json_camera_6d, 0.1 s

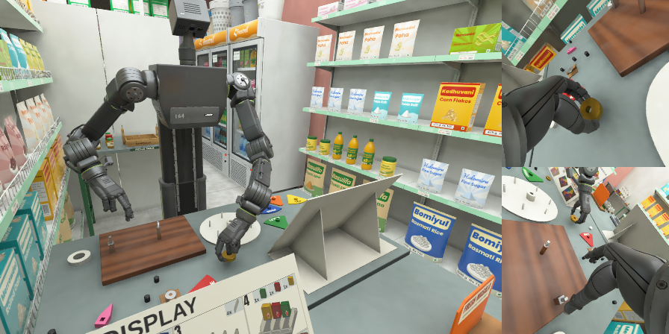R -400 137 765, -3 95 32, 91 16 -38, 81, tips 13 -11 103, 20 89 104, 5 89 105, -8 34 56, -18 33 50. L -66 265 777, -3 95 32, 76 -19 62, 37, tips 13 -13 104, 20 -63 105, 5 -63 105, -8 -34 50, -18 -33 45. Base. Camera 540, 3 -95 -32
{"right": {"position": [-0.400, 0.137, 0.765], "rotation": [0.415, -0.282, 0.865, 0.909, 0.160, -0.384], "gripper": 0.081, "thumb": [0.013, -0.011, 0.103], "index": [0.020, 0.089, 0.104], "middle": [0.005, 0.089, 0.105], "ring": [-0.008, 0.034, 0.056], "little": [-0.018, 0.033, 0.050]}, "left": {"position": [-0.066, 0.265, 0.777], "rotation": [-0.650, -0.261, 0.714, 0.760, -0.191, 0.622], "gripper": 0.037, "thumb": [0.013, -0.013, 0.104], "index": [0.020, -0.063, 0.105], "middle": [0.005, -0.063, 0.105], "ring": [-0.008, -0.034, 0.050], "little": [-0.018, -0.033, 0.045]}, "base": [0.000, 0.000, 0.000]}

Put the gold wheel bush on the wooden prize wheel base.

{"right": {"position": [-0.400, 0.137, 0.765], "rotation": [0.415, -0.280, 0.866, 0.909, 0.160, -0.384], "gripper": 0.081, "thumb": [0.013, -0.010, 0.103], "index": [0.019, 0.089, 0.104], "middle": [0.005, 0.089, 0.105], "ring": [-0.008, 0.034, 0.055], "little": [-0.018, 0.033, 0.050]}, "left": {"position": [-0.119, 0.230, 0.788], "rotation": [-0.649, -0.264, 0.713, 0.760, -0.190, 0.621], "gripper": 0.023, "thumb": [0.014, -0.023, 0.103], "index": [0.019, -0.058, 0.105], "middle": [0.005, -0.059, 0.104], "ring": [-0.008, -0.035, 0.049], "little": [-0.018, -0.034, 0.044]}, "base": [0.000, 0.000, 0.000]}
